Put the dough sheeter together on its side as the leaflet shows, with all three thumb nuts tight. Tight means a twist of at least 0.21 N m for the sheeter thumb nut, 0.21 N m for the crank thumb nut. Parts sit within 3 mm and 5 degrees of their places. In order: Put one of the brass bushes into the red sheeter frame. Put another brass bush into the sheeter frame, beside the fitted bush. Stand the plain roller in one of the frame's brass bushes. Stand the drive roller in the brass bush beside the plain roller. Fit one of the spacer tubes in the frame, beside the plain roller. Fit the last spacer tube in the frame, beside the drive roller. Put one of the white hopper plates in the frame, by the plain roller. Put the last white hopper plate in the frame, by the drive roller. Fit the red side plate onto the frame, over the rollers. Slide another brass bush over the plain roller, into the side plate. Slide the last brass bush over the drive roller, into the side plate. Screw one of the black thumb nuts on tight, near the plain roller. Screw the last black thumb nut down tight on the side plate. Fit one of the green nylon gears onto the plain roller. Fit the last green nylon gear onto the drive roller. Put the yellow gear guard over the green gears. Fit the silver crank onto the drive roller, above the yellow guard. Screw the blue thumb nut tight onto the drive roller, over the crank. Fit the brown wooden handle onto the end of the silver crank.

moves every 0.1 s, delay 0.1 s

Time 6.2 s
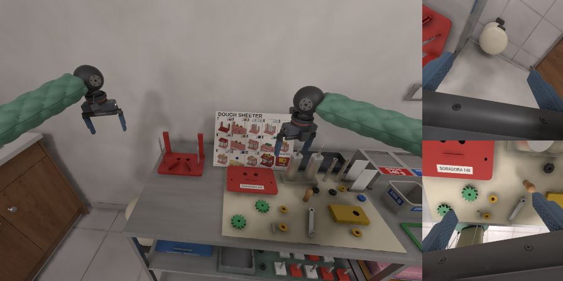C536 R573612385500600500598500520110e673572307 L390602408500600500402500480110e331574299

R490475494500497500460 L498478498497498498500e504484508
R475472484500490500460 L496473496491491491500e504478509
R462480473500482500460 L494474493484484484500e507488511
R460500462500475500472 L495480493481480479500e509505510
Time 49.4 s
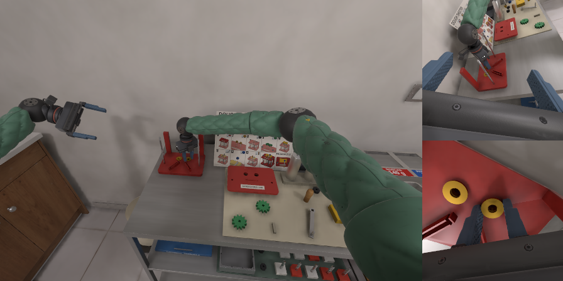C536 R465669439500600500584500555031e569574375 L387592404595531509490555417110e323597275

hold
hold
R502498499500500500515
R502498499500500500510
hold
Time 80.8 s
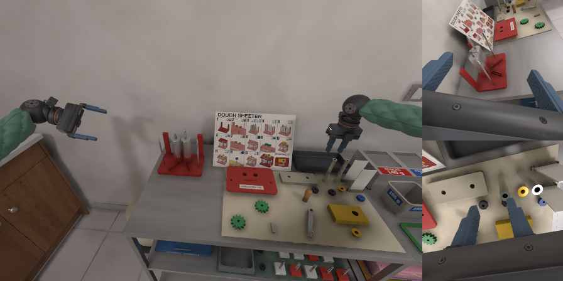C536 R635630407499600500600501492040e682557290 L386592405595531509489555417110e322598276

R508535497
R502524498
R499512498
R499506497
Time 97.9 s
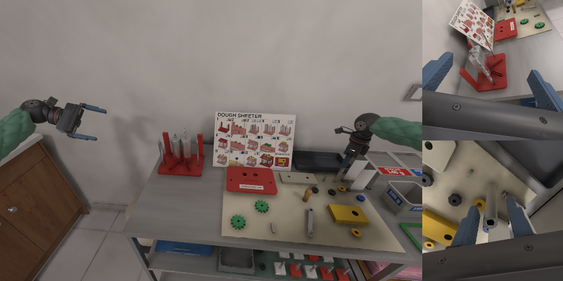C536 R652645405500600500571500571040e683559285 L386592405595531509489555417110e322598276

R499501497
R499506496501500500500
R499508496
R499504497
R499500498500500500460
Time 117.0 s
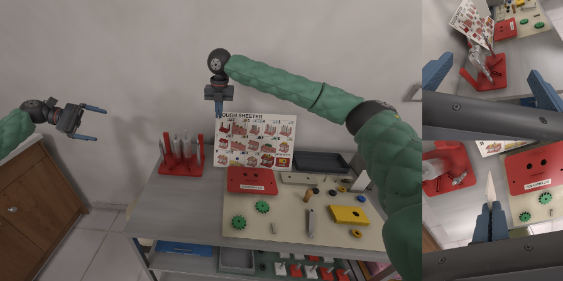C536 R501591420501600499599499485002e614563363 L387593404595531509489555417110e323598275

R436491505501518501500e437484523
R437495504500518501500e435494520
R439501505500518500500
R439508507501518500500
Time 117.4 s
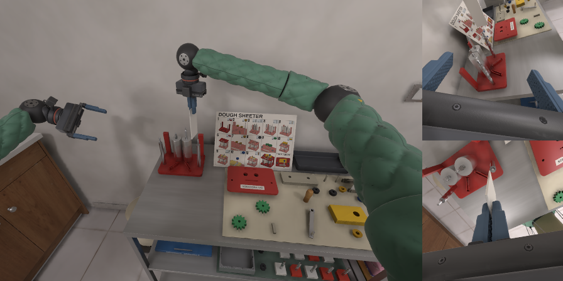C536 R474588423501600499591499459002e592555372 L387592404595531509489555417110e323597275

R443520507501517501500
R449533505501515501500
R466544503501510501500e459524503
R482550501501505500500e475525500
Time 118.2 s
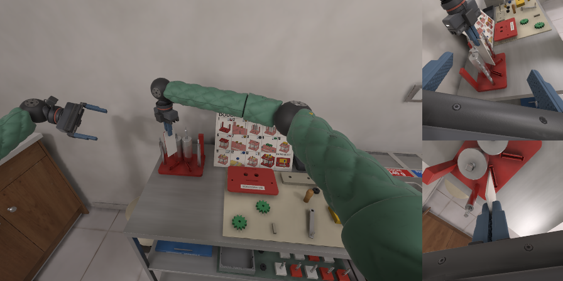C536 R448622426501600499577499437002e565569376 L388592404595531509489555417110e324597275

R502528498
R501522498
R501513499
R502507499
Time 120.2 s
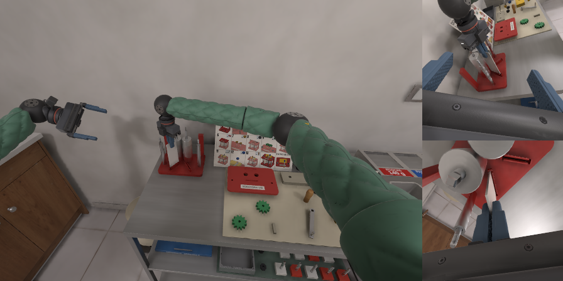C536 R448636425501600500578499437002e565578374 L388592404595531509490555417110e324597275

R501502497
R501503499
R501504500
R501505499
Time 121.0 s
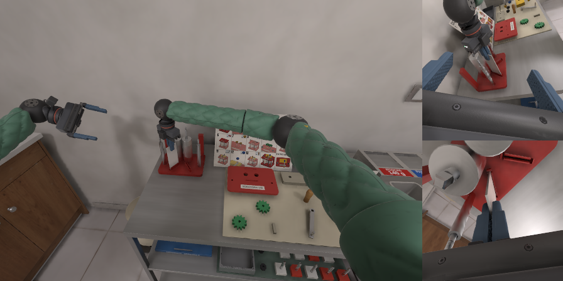C536 R448640425501600500577500437002e565580374 L388592404595531509489555417110e324597275

R501498499
hold
hold
hold
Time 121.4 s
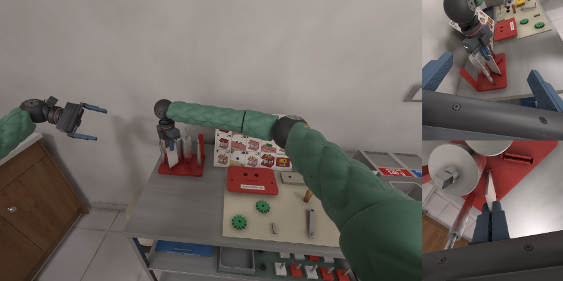C536 R447640425501600500577500437002e565581374 L388592404595531509490555417110e324597275

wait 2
R502498499500501500500
R502498499500503500500
R501499499500504500500
R501499499500502500517
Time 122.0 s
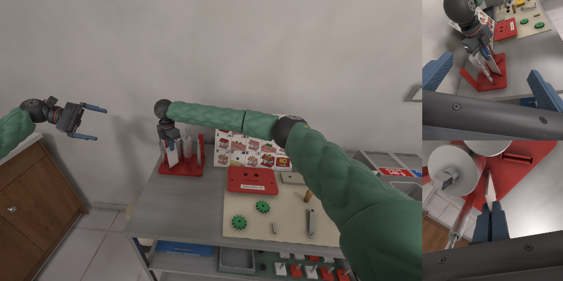C536 R448640425501600500576500436002e565581374 L388592404595531509490555417110e324597275

hold
hold
hold
hold
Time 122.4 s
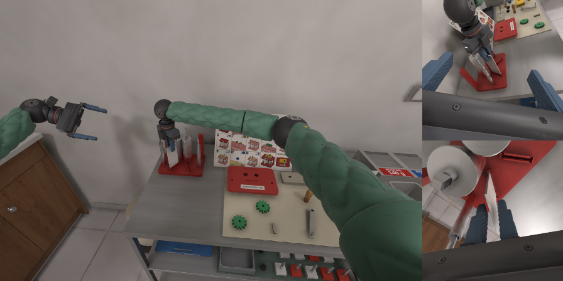C536 R448640425501600500576500435019e565581374 L388592404595531509490555417110e324597275

hold
hold
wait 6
R502498498500500500481
hold
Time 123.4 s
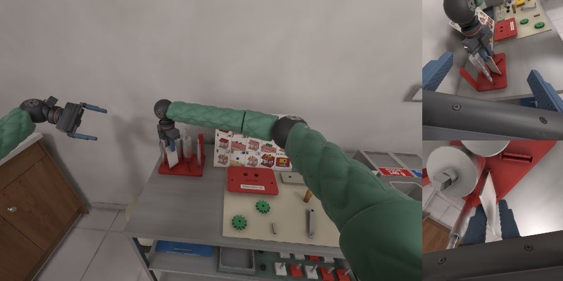C536 R448640425501600500575500434019e565581374 L388592404595531509490555417110e324597275

hold
hold
R501498499500501500500
hold
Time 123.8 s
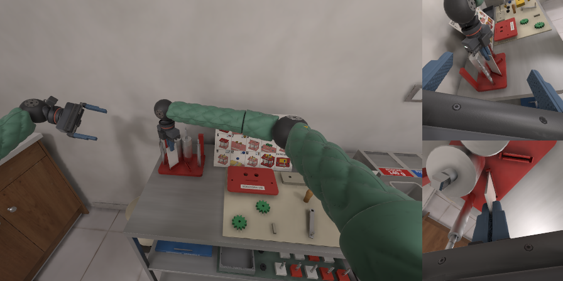C536 R448640424501600500576500434002e565581374 L388592404595531509490555417110e324597275

R502498499500501500517
hold
hold
hold
R501499499
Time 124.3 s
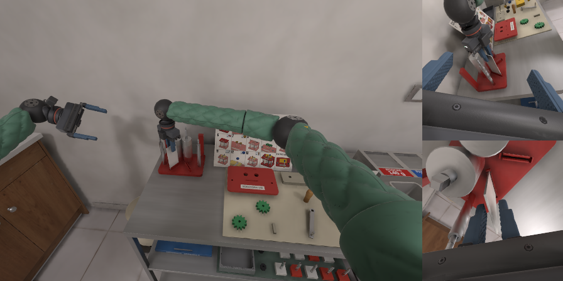C536 R448640425501600500575500434019e565581374 L388592404595531509489555417110e324597275

hold
hold
hold
R502485498
R503471498
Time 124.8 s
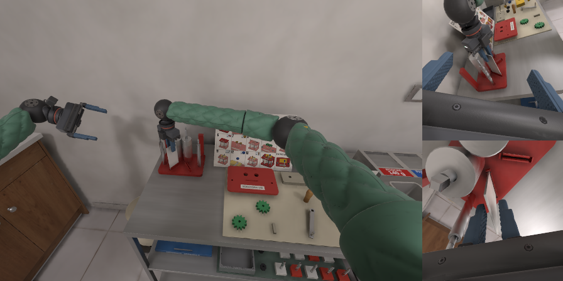C536 R448640425501600500575500434019e565581374 L388592404595531509490555417110e324597275

R511457497500497500500
R522452495500494500509e513480502 L502498498
R539453493500490501500e530479500
R553462491500486500500e543483496
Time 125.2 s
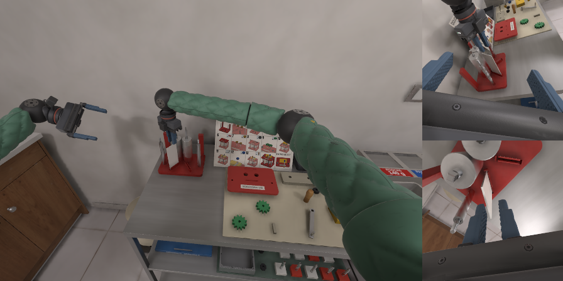C536 R452626423501600500578500437019e570574375 L388592404595531509490555417110e324597275

R563474489500483500500
R566482488499481500500
R569490488499480500500
R570494488499480500500e556499481
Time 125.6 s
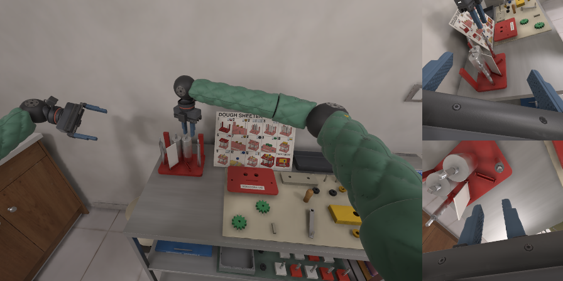C536 R475614420500600501590501456028e593569371 L388592404595531509489555417110e323597275

R569498488499480499500e553498479
R568499488500480499500e553497476
R569501487500480500500
R572500488499480500500
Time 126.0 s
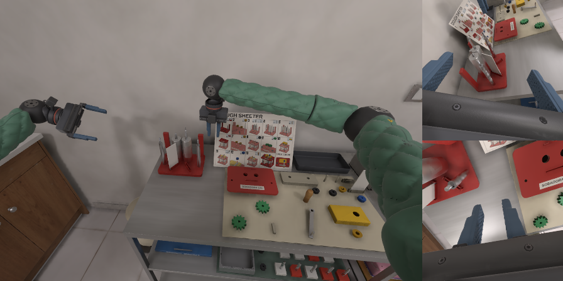C536 R502613415500600501599500483028e618567361 L387592404595531509490555417110e323598275

R573501488499480500500
R573501489499481500500e549497464
R573502488500481499500e547494462
R571500487500481499500
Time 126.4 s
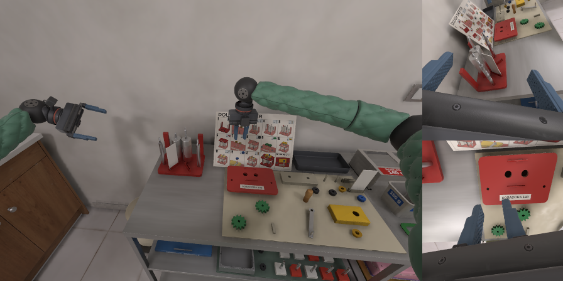C536 R532613411499600501599501512028e642566346 L387592404595531509490555417110e323597275

R568500486500480500500
R568499487499480500500
R566499488499481499500
R567499488500481499500
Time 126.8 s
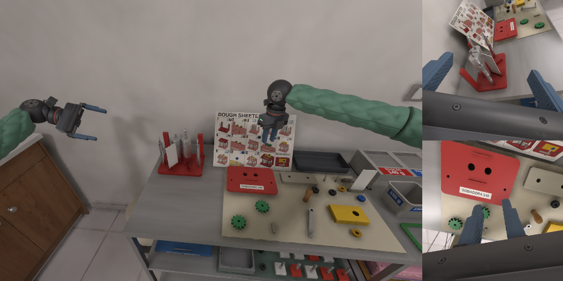C536 R560614406499600501592500540028e661564327 L387592404595531509489555417110e322598275

R566500487500481500500e527492460
R567501486500480500500e525491459
R568501487500480500500e522492460
R567501488500481500500
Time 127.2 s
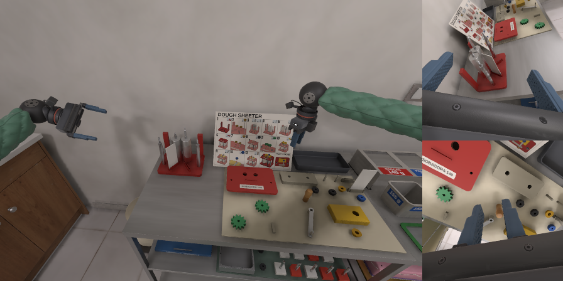C536 R588614401499600500577500564028e674560306 L387592405595531509489555417110e322598276

R568501488500481499500
R568501487500480499500
R567501487500480499500
R567503488500481500500
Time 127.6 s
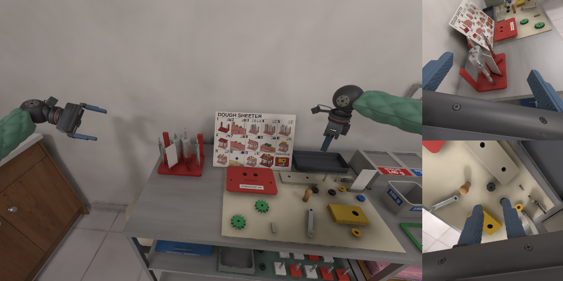C536 R617615397499600500556500583028e683557288 L387592405595531509489555417110e322598276

R567507487500481500500
R568512487501481499500
R564521487501481499500
R557528489500483500500
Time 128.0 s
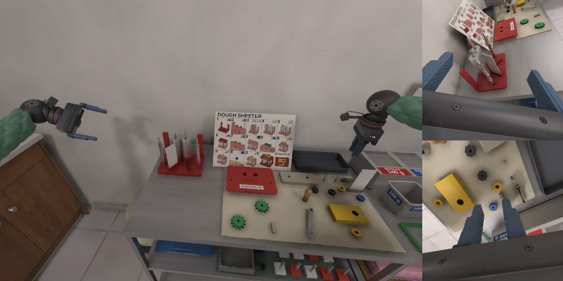C536 R645619392499600500531500595028e687554272 L387592405595531509489555417110e322598276

R546535492500486500500
R534537495500490499500
R517532497500494499500
R505524498
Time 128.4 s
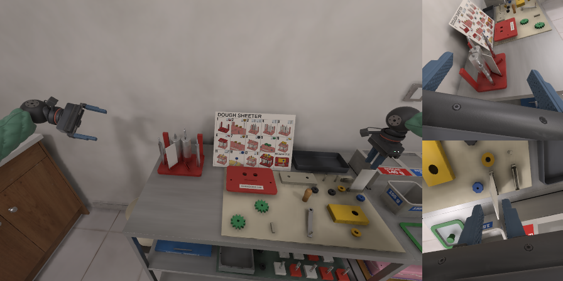C536 R665633389499600500512500599028e688552267 L386592405595531509489555417110e322598277

R500514499
R499507498
R499502498
R499501497
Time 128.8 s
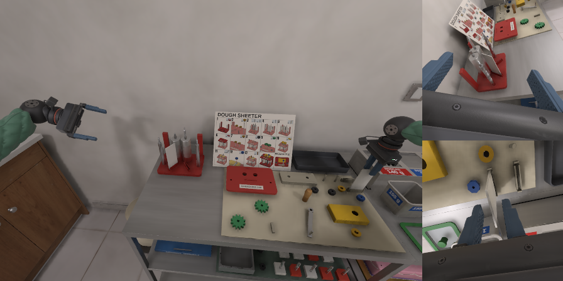C536 R667641389500600500509501600028e688553268 L386592405595531509489555417110e322598276

hold
hold
hold
hold
hold
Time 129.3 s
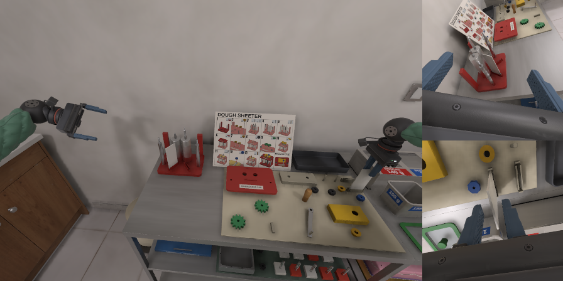C536 R667642389500600500510500600028e688553268 L386592405595531509489555417110e322598277

R498497499
R497497499
hold
hold
hold
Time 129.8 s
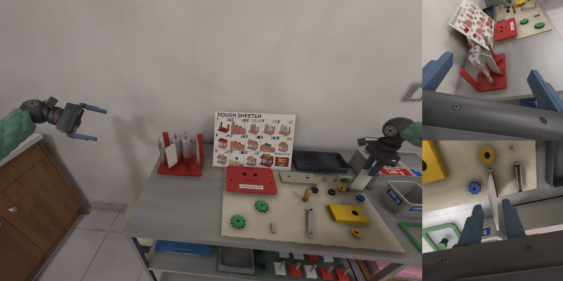C536 R666642389500600500510500600028e688553268 L386592405595531509489555417110e322598277

R500500499
R500505499501500499500
R500507500
hold
R500500499500500500472
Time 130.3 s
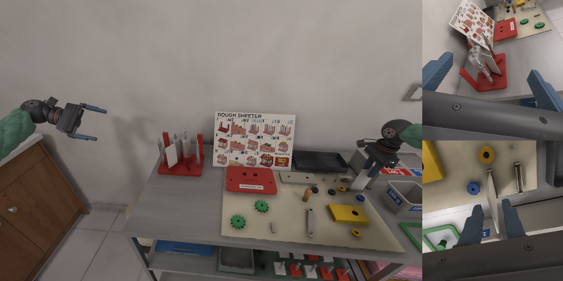C536 R666644389500600500510500600028e688553268 L386592405595531509489555417110e322598277

hold
hold
hold
hold
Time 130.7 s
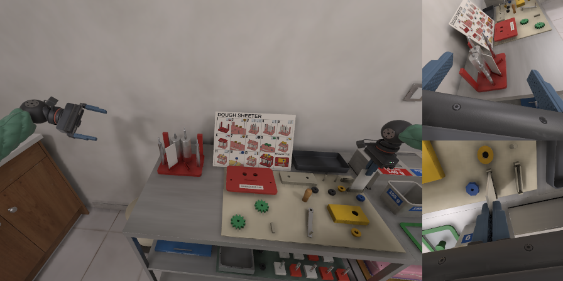C536 R666644389500600500510500600003e688553268 L386592405595531509489555417110e322598277

hold
hold
hold
R499486498
R497472498
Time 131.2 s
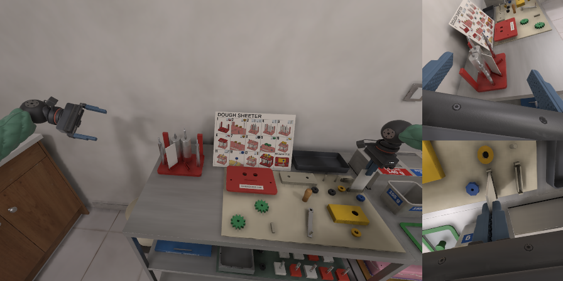C536 R666644389500600500510500600002e688553268 L386592405595531509489555417110e322598277

R489457500500501500500
R479448503500503500500
R463448505500505500500
R449454507500507500500
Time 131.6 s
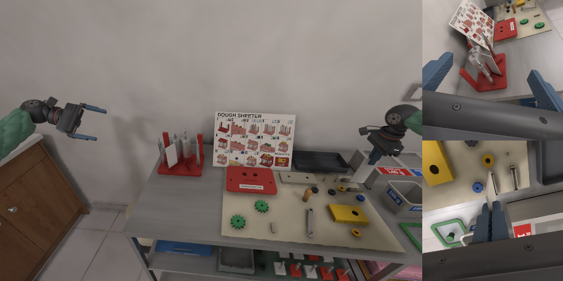C536 R661626390500600501512499599002e688552267 L386592405595531509489555417110e322598277

R440463510500508500500
R438470512500508500500
R436477512500508500500
R432480511500509500500
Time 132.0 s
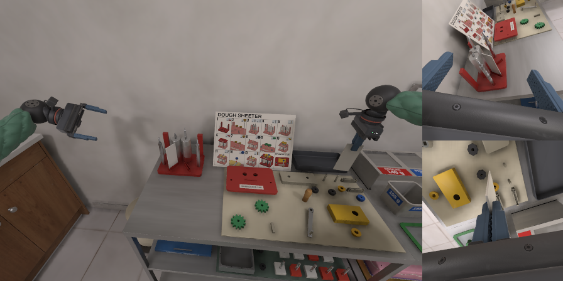C536 R637613395501600501523499597002e687554275 L386592405595531509489555417110e322598277

R430483510500510500500e485511550
R429484509500510501500
R431484509500509501500
R431486508500509500500
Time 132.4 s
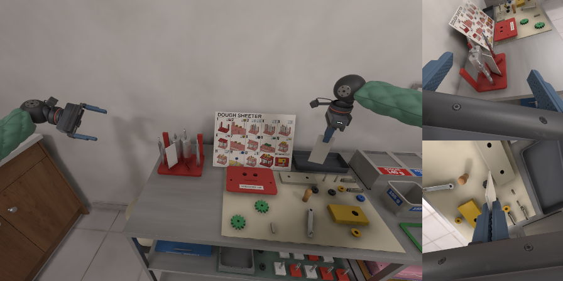C536 R608606399501600501537499593002e681558292 L387592405595531509489555417110e322598276

R430486510500509500500
R432486511500509500500e467507558
R432485511500509500500e464507557
R434484510500509500500e462505555
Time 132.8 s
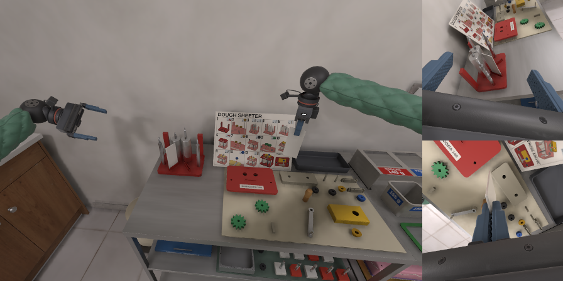C536 R580601404501600500549499587002e671561312 L387592405595531509489555417110e322597276

R432486510500509501500
R433488511501509501500
R430487512501509501500
R432487511500509500500
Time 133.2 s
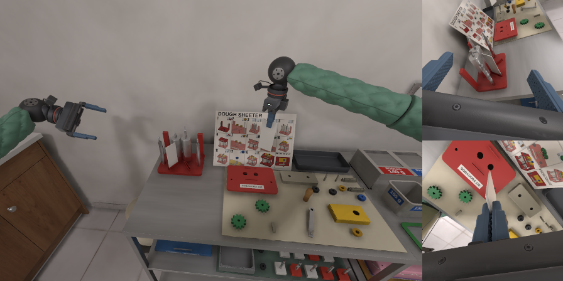C536 R552595408501600500560499580002e656562333 L387591405595531509489555417110e322597276

R432487512500509500500
R430486512500510500500e438498548
R431487511501510500500e440496542
R435488510501509501500e441495537
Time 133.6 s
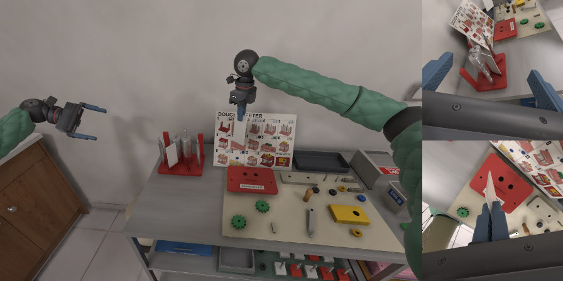C536 R523591414501600500570500571002e634563352 L387592404595531509489555417110e323598275

R434490508500509501500e437498535
R433490508500509501500e437485532 Le505502509
R431494510501509500500e435481529 Le505500508
R435502512501509500500e436492524
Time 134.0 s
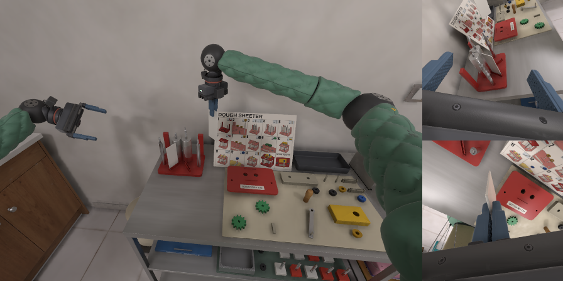C536 R495587418501600500579500561002e611558365 L387592404595531509489555417110e323597275

R437516511501509501500e435507521
R445529510501508501500e441514516
R460542506501506501500e456522510
R477550503500504501500e471528505
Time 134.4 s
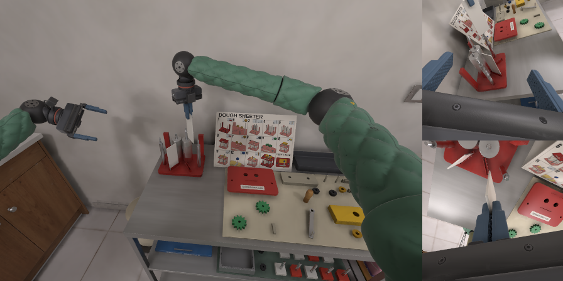C536 R470597422501600500586499551002e589558373 L388593404595531509490555417110e323598275

R492557501e485532501
R498560500e490533499
R501553499501500500500e490529499
R501543500e489526499
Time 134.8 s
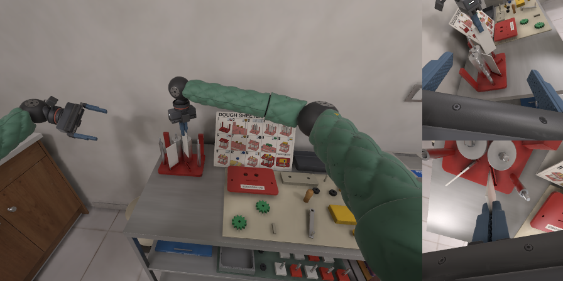C536 R466620423500600500587500549002e583568373 L388592404595531509489555417110e323597275

R500531500e490520499
R501523499e490514500
R502515498
R502509498
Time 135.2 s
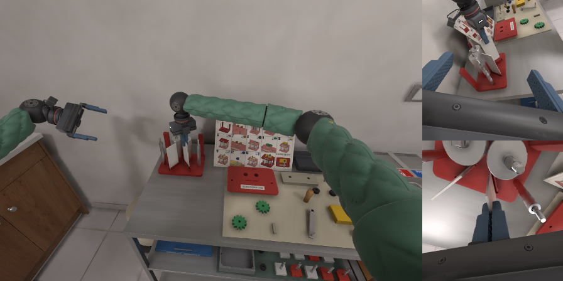C536 R465633423501600500587499549002e582576373 L388592404595531509490555417110e323597275

R502504499
R502501499
R501500499
hold
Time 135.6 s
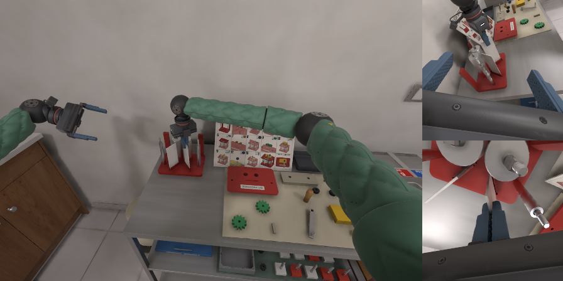C536 R466635423501600500587499549002e583577372 L388592404595531509489555417110e323597275

hold
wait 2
R502498499
R503498499
R504498499
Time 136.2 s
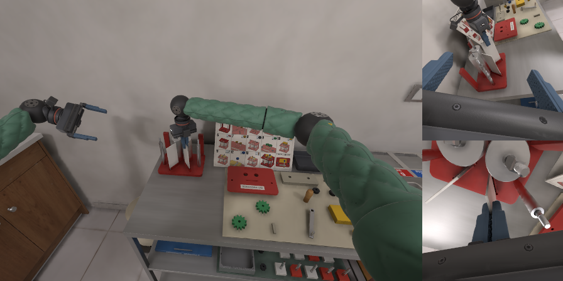C536 R465635423501600500587499549002e583577372 L388592404595531509490555417110e323597275

hold
R502499499
hold
hold
hold
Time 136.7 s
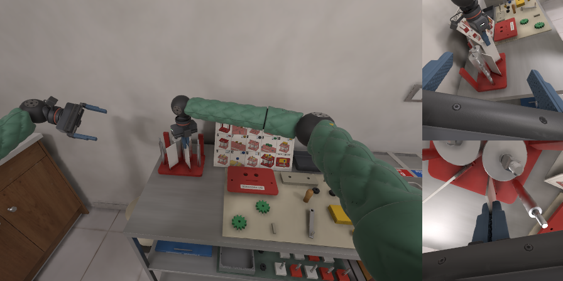C536 R466635423501600500587499549002e583577372 L388592404595531509490555417110e323597275

R501499499
R502500499500501501500
R502502499
R502503499
R501504499
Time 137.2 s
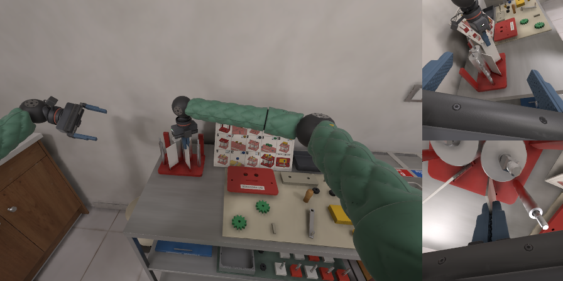C536 R466636423500600500588500548002e584578372 L388592404595531509489555417110e323597275

R501504499
R501505499
R501504499
R501504499
